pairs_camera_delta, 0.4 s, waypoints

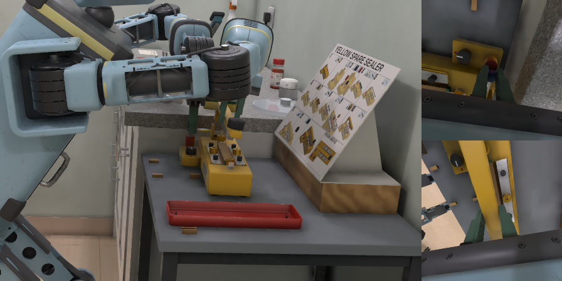R 45 -53 1726, -21 95 24, 97 18 15, 25. L -49 -34 1883, -9 96 26, -9 -26 96, 14. Base. Camera 536, 9 -96 -25

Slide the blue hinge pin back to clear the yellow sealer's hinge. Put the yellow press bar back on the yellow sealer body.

R: position x=-1 y=+4 z=+1 rotation rx=+0.0 ry=+0.4 rz=-0.1 grip=-25 | L: position x=+0 y=+0 z=+0 rotation rx=+0.0 ry=+0.0 rz=-0.1 grip=-14 | base forward=+0 left=+0 turn_left=+0.0
